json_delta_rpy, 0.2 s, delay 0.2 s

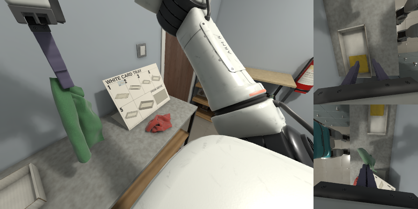R 464 -126 1261, 1 2 -100, 99 -13 1, 2. L 479 259 1052, 18 -6 -98, -98 1 -18, 50. Base. Head -52 36. Camera 125 -69 1374, 51 -64 -58, -78 -62 0

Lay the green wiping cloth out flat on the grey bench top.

{"right": {"position": {"x": 0.0, "y": 0.3, "z": -0.1}, "rotation": {"roll": 0.1, "pitch": 0.1, "yaw": 0.2}, "grip": 0.00}}
